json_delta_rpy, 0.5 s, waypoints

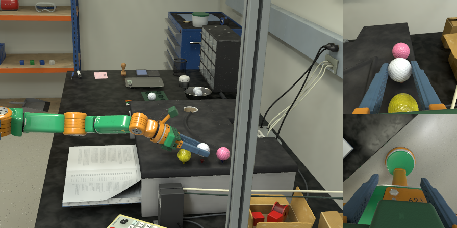R 227 28 179, 0 0 -100, 0 -100 0, 80. L 544 584 47, 63 65 -42, 72 -70 0, 41. Camera 1220 -533 702, -54 75 -38, 80 60 3

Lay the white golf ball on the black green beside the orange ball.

{"right": {"position": {"x": -0.1, "y": -0.1, "z": -0.1}, "rotation": {"roll": 0.1, "pitch": -0.1, "yaw": 0.0}}, "left": {"position": {"x": -16.1, "y": 0.7, "z": 26.4}, "rotation": {"roll": -1.2, "pitch": 0.9, "yaw": 0.8}, "grip": 0.48}}
